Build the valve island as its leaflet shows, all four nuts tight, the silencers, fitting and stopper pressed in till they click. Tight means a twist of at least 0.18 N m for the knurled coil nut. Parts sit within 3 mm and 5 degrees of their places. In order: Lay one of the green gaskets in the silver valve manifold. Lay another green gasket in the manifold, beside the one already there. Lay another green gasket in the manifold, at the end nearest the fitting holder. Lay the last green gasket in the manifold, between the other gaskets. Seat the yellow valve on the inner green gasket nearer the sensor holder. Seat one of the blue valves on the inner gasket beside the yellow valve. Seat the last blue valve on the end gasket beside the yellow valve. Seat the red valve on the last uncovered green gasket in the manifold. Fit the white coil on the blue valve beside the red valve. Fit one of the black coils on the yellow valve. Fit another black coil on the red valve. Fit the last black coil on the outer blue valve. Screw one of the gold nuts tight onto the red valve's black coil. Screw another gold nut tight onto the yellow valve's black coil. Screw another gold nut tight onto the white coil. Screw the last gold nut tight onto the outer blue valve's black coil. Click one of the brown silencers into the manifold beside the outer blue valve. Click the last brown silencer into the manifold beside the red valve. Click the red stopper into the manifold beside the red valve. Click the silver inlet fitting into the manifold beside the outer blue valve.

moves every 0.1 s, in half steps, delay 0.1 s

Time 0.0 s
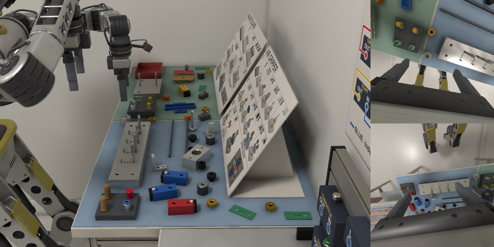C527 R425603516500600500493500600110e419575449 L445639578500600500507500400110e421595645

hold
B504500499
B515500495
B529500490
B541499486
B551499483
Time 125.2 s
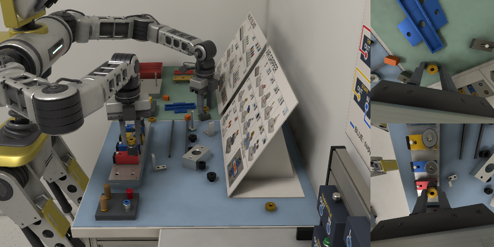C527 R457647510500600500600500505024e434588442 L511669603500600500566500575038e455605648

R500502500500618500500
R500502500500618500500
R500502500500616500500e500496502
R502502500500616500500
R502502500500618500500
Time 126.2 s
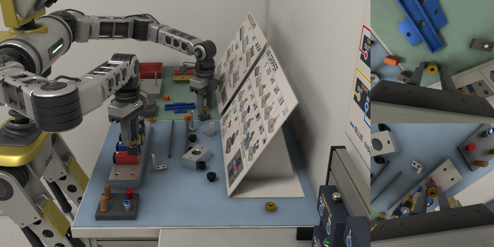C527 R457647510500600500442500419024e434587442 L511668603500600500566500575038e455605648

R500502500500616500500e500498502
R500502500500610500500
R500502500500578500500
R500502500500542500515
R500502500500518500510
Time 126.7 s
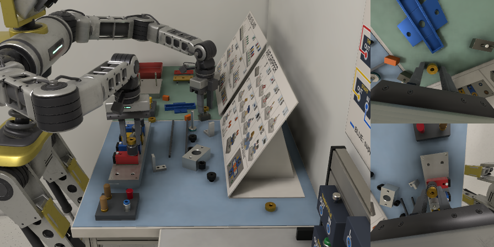C527 R457647510500600500400500496024e434587442 L511669603500600500566500575038e455605648

hold
hold
R500500500500494500500
R500500500500468500500
R500498500500438500500
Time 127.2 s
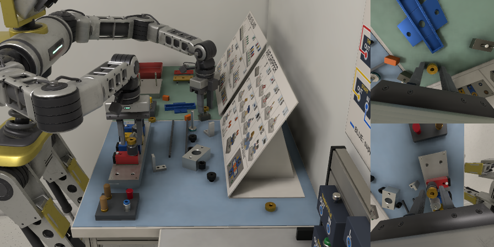C527 R457647510500600500400500496034e434587442 L511668603500600500566500575038e455605648

R500498500500410500500e500494502
R500500500500392500500
R502500500500384500500
R502500500500384500500
R500500500500384500500e500500498
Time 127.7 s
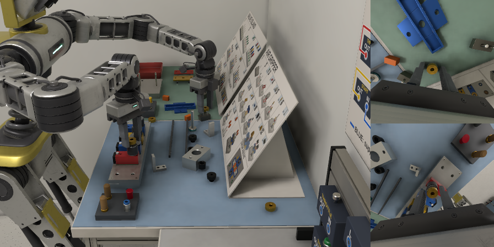C527 R457647510500600500445500417034e434587442 L511669603500600500566500575038e455605648

R498500500500382500500
R500500500500382500500 L500502500
R500500500500384500500
R500500500500384500500e500496500
R500500500500382500500
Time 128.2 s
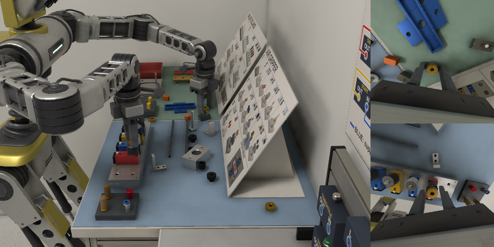C527 R457647510500600500551500414034e434588442 L511669603500600500566500575038e455605648

R500498500502382500500
R500500500500384502500
R500500500500384500500
R500500502500384500500e500494498
R500500500500384500500
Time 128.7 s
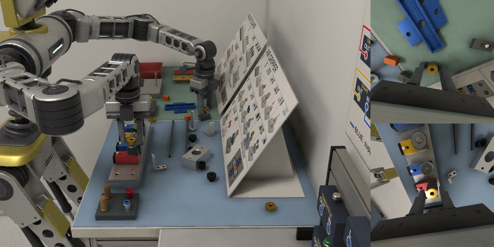C527 R457647510500600500600500508034e434589442 L511669603500600500566500575038e455605648

R500498500500382500500
R500500500500382500500
R500500500500384500500
R500500500500384502500e500496500
R500500500500384502500
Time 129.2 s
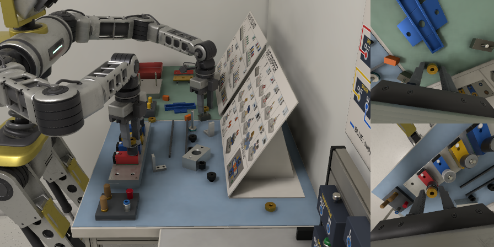C527 R457647510500600500536500593034e434589442 L511669603500600500566500575038e455605648

R500500500500386500500
R500498500500394500500
R500500500500430500500
R500500500500470500477
hold
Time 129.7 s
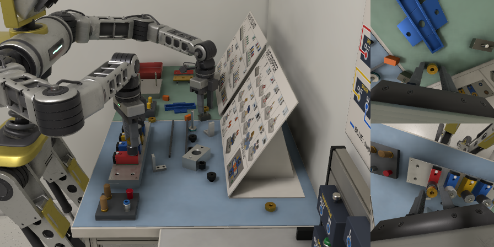C527 R457646511500600500452500588032e434589442 L511669603500600500566500575038e455605648

R500500500500498500500
hold
hold
hold
R500500500500532500500 L500500500500500500473
R500500500500566500500e500496500
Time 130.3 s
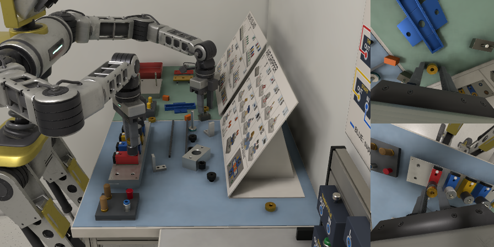C527 R457646510500600500453500588025e434589442 L511669603500600500566500575037e455605648

R500500500500590500500
R500500500500608500500
R500500500500616500500e500496502
R500500500500616500500
R500500500500616500500
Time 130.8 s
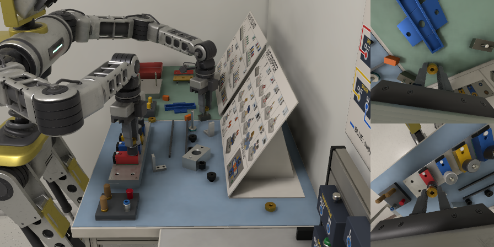C527 R457646510500600500545500589025e434589442 L511669603500600500566500575024e455605648

R500498500500618500500e501494504
R500498502500618500500
R500498502500616500500
R500498502500616500500
R500498502500618500500e500494500
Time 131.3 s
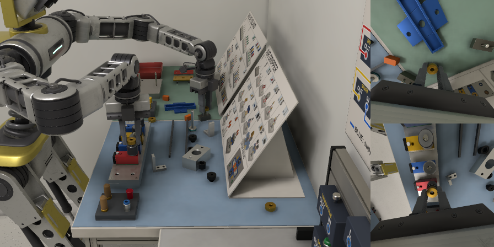C527 R457647510500600500600500498025e434588442 L511669603500600500566500575024e455605648

R500498502500618500500
R500498502500616500500
R500498502500616500500
R502498502500618500500e500494500
R502498502500618500500
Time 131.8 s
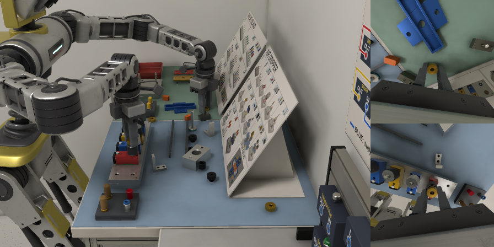C527 R457647510500600500542500409025e434588442 L511669603500600500566500575024e455605648

R502498502500616500500
R502498500500616500500
R502498500500618500500e500492502
R502498500500618500500 L500500500
R502498500500616500500
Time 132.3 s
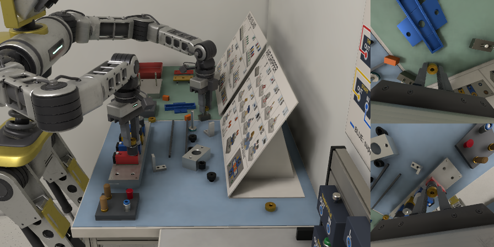C527 R457647510500600500436500423025e434587442 L511668604500600500566500575024e455605649

R502498500500616500500
R502498500498608500500
R502498500498570500500
R500498500500532500514
R500498500500510500510
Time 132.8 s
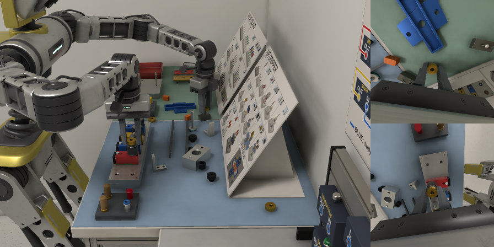C527 R457647510500600500400500499027e434587442 L511669603500600500566500575024e455605648

hold
hold
R500500498500494500500e498492498
R500500498500470500500
R500500500500438500500
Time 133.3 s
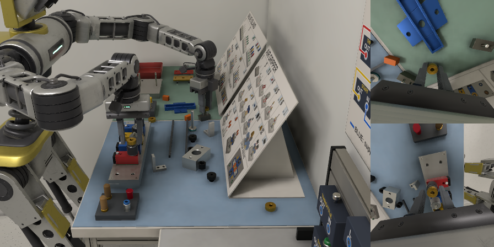C527 R457646510500600500400500496035e434586442 L511669603500600500566500575024e455605648

R500500500500410500500
R500500500500392500500
R500500500500384500500e500500500
R500500500500384500500
R500500500500384500500
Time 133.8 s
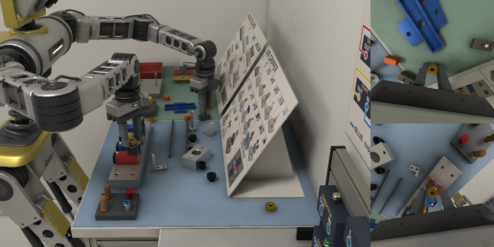C527 R457646510500600500444500417035e434587442 L511669603500600500566500575024e455605648

R500500500500382500500
R500500500500382500500e500498500
R500502500500384500500
R500500500500384500500
R500500500500384502500
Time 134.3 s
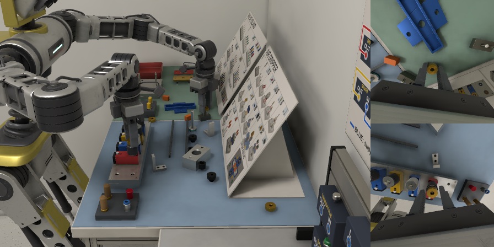C527 R457647510500600500550500413035e434587442 L511669603500600500566500575024e455605648

R500500500500384500500e500496502
R500500500502382500500
R500500500502382500500
R500502500500384500500
R500500500500384500500
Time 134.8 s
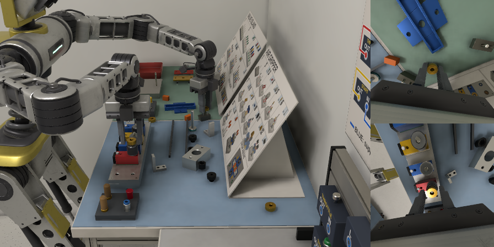C527 R457647510500600500600500508035e434588442 L511669603500600500566500575024e455605648

R500500500500382500500e500500500
R500500500500382500500
R500500500500384500500
R500500500500384500500e500496502
R500500500500384500500
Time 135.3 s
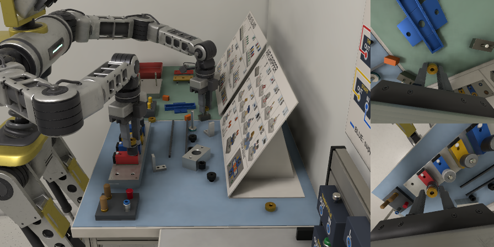C527 R457647510500600500537500593035e434589442 L511669603500600500566500575024e455605648

R500500500500386500500
R500500500500394500500
R500500500500430500500
R500500500500470500477
hold
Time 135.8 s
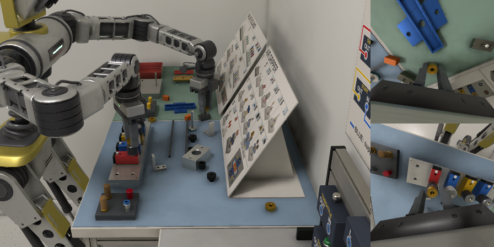C527 R457647510500600500453500588035e434589442 L511669603500600500566500575024e455605648

hold
R500500500500500500500
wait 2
R500500500500532500500
R500500500500566500500e500496500
R500500500500590500500
R500500500500606500500
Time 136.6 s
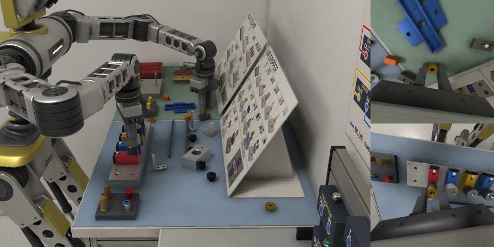C527 R457647510500600500474500597025e434589442 L511669603500600500566500575024e455605648

R500500500500614500500e500492502
R500500500500618500500
R500500500500618500500
R500500500500616500500
R500500502500616500500
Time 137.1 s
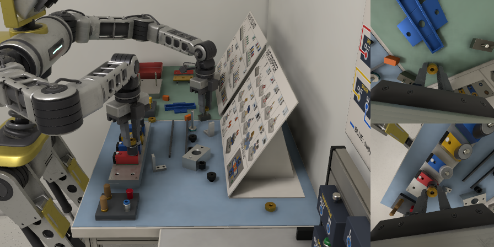C527 R457647510500600500573500568025e434588442 L511669603500600500566500575024e455605648

R500500502500618500500e503496503
R500500502500618500500
R500500502500616500500
R500500502500616500500e500498498
R500500502500618500500
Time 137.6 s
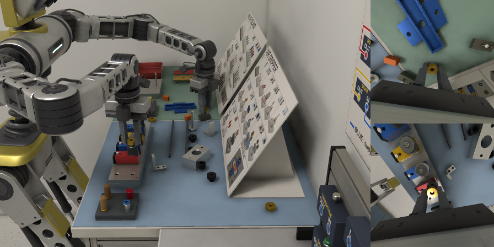C527 R457647510500600500593500464025e434588442 L511669603500600500566500575024e455605648

R502500502500618500500
R502500502500616500500e500494498
R502500502500616500500
R502500502500618500500
R502500500500618500500
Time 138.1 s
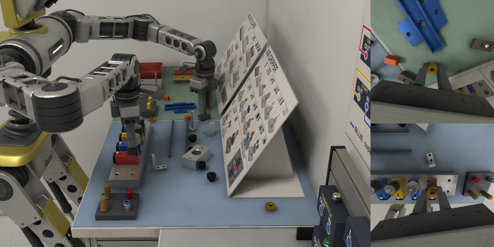C527 R457647510500600500509500400025e434587442 L511669603500600500566500575024e455605648

R502498500500618500500e498492498
R502498500500618500500
R502498500500616500500
R502498500498614500500
R502498500498606500500
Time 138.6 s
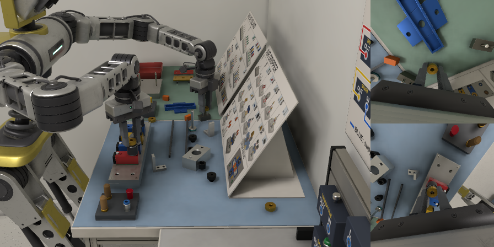C527 R457647510500600501414500449025e434587442 L511669603500600500566500575024e455605649

R502498500500570500500
R502498500500530500515
R500498500500510500510
hold
hold
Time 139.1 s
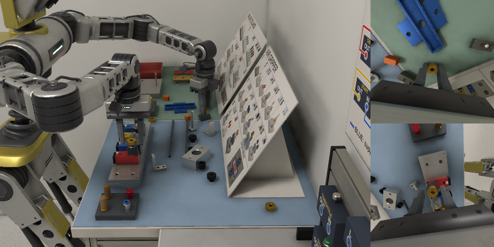C527 R457647511500600500400500502040e434587442 L511669603500600500566500575024e455605648

R500500498500494500500
R500500498500468500500e501492504
R500500500500438500500
R500500502500410500500
R500502500500392500500
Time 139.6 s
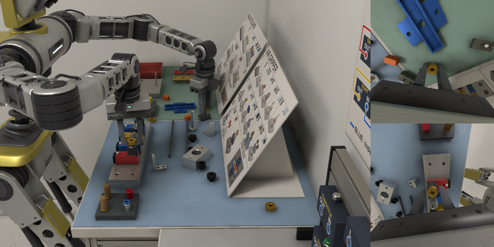C527 R457646510500600500403500477035e434586442 L511669603500600500566500575024e455605648

R500500500500384500500
R500500500500382500500e500498498
R500502500500384500500
R500500500500384500500
R500500500500382500500
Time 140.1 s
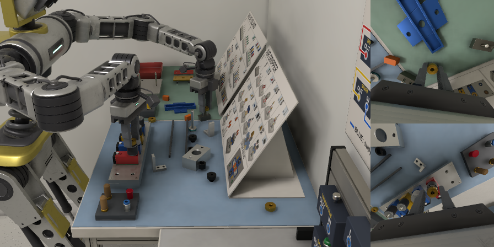C527 R457647510500600500474500403035e434587442 L511669603500600500566500575024e455605648

R500500500502382500500e498500498
R500500500502384500500
R500500500500384500500
R500502500500384500500
R500500500500382500500e500496500
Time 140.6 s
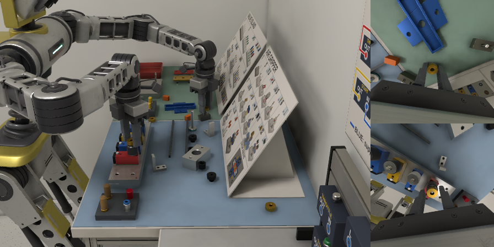C527 R457647510500600500576500435035e434588442 L511669603500600500566500575024e455605648

R500500500500382500500
R500500500500384500500
R500500500500384500500
R500500500500384500500
R500500500500382500500e500500500
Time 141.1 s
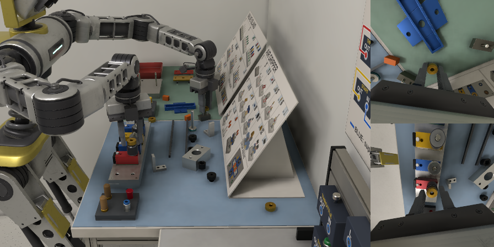C527 R457647510500600500592500540035e434589442 L511669603500600500566500575024e455605648

R500500500500382502500
R500500500500384502500
R500502500500384500500e500498500
R500500500500386500500
R500500500500394500500
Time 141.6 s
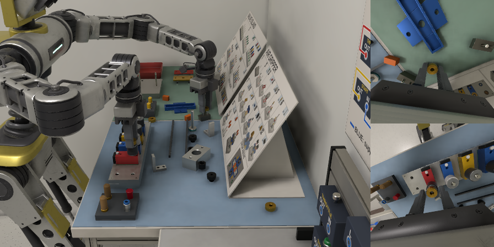C527 R457647510500600500504500600035e434589442 L511669603500600500566500575024e455605648

R500500500500430500500
R500500498500470500477
hold
hold
R500500500
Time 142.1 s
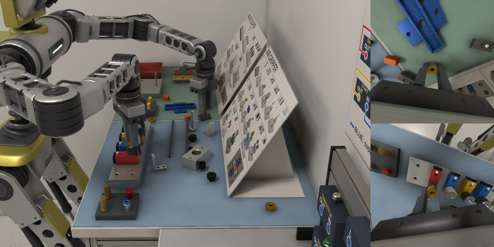C527 R457647510500600500451500587025e434589442 L511669603500600500566500575024e455605648

R500500500500500500500
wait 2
R500500500500532500500 L500488500
R500500500500566500500 L500472500
R500500500500590500500e500494502 L500444500
R500500500500608500500 L500420500
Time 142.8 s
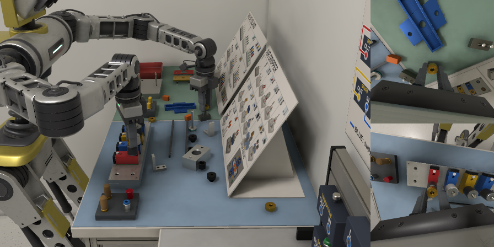C527 R457647510500600500474500597025e434590442 L511666603500600500566500575024e455604649

R500500500500616500500 L500410500
R500500500500616500500 L498412498
R500500500500616500500e500494502 L494428493500488500500
R500500500498616500500 L486448483500472500500
R500500502498618500500 L466474458500446502500
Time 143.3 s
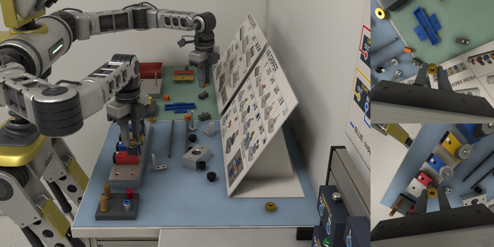C527 R457647510500600500573500569025e434589442 L510643603500600500563500577024e456595650

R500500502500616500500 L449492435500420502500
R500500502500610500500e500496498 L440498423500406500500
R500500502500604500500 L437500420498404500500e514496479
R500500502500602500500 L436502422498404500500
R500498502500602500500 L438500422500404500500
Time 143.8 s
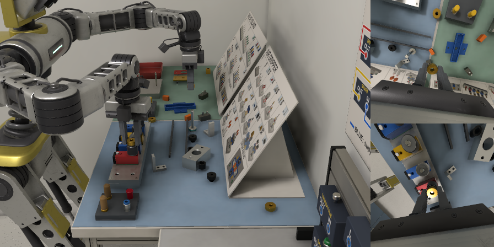C527 R457647510500600500595500469025e434588442 L497640585500600500495500600024e458594646

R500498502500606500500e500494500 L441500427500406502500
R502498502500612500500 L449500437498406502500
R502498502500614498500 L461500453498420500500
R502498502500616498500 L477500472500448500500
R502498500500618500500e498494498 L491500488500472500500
